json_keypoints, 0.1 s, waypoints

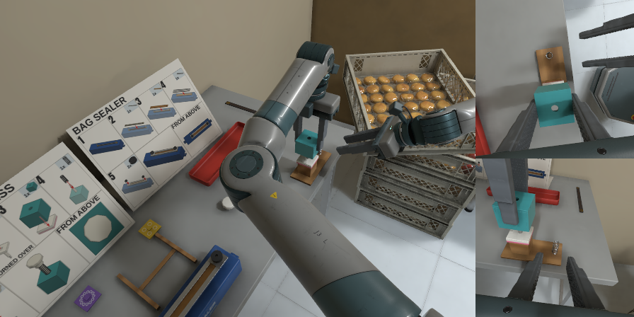R 641 -131 87, 73 32 -60, 41 -91 0, 43. L 680 -22 134, 0 0 -100, -92 -40 0, 56. Camera 180 427 782, 63 -28 -72, -51 -85 -11
{"right": {"points": [553.8, -169.6, 159.3, 628.4, -102.1, 86.8, 654.0, -159.4, 87.0]}, "left": {"points": [679.7, -22.6, 254.1, 644.9, -37.7, 134.0, 714.8, -7.0, 134.2]}}

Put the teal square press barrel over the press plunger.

{"right": {"points": [553.8, -169.5, 159.2, 628.4, -101.9, 86.8, 654.1, -159.4, 87.0]}, "left": {"points": [678.7, -22.7, 243.9, 646.9, -37.0, 123.8, 711.3, -8.6, 124.0]}}
